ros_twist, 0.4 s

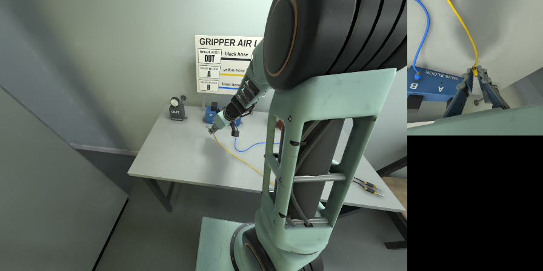R 506 168 95, 32 36 -88, -74 67 1, 14. Base. Camera -2 146 608, 67 10 -74, 14 -99 0

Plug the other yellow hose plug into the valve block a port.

twist: {linear: {x: 0.075, y: -0.054, z: -0.012}, angular: {x: 0.03, y: 0.03, z: -1.13}}
gripper: {position: 0.000}
cmd_vel: {linear: {x: 0.000, y: 0.000}, angular: {z: 0.000}}
